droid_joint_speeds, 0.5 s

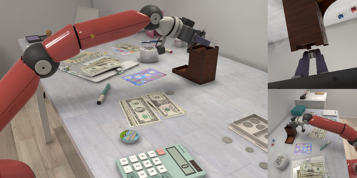R joints 14 39 10 43 -10 35 5, 850 -135 896, 89 -15 -44, 17 99 0, 16. Torso joints 195. Camera 220 -797 1145, 42 80 -43, 88 -48 -2

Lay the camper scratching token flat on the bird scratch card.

[0.00, -0.01, 0.00, 0.02, 0.00, -0.02, 0.00, 0.68, 0.000]
